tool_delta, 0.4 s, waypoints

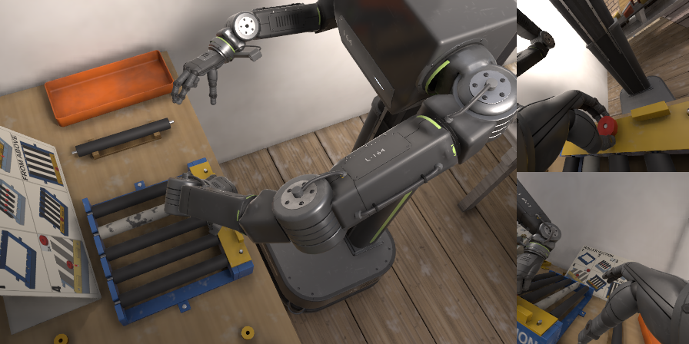R -81 919 685, -18 74 -64, -77 -51 -37, 81, tips 13 -11 103, 20 89 104, 5 89 105, -8 34 56, -18 33 50. L -13 1026 469, -1 100 -1, -66 -1 -76, 26, tips 11 -20 104, 20 -58 105, 5 -58 105, -8 -36 47, -18 -35 43. Base. Camera 1905, 6 88 48, 100 -7 0

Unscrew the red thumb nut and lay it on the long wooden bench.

R501500500t500500500i500500500m500500500r500501499l500500500 L502500499501501384486t507480494i498511497m500508498r500500500l501501500 B500500500
